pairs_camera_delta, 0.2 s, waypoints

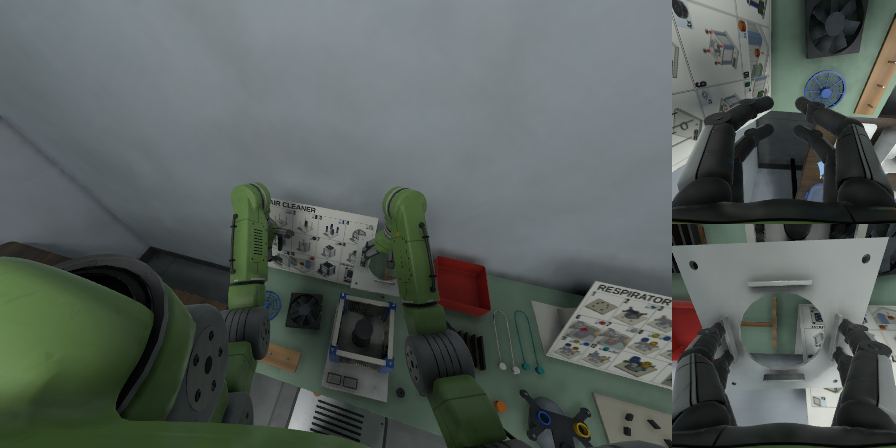R 152 116 715, 1 62 78, -98 -15 13, 123, tips 18 -72 147, 18 67 147, -18 67 148, -18 -71 146. L -213 94 782, 0 62 78, -21 77 -61, 23, tips 19 20 147, 18 -20 146, -18 -20 146, -18 20 146. Base. Head 16 52. Camera 883, 0 -62 -79

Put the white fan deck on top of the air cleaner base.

R: position x=+0 y=+0 z=+0 rotation rx=-0.1 ry=+0.0 rz=+0.0 grip=-15 thumb thumb_x=+0 thumb_y=+27 thumb_z=+4 index index_x=+0 index_y=-47 index_z=+1 middle middle_x=+0 middle_y=-48 middle_z=+1 ring ring_x=+0 ring_y=+53 ring_z=+2 | L: position x=+0 y=+0 z=+0 rotation rx=+0.0 ry=-0.1 rz=+0.0 grip=-1 thumb thumb_x=+0 thumb_y=+0 thumb_z=-1 index index_x=+0 index_y=+0 index_z=+0 middle middle_x=+0 middle_y=+0 middle_z=+0 ring ring_x=+0 ring_y=+0 ring_z=+0 | base forward=-1 left=+0 turn_left=+0.0 | head pan=-0.2 tilt=+0.0
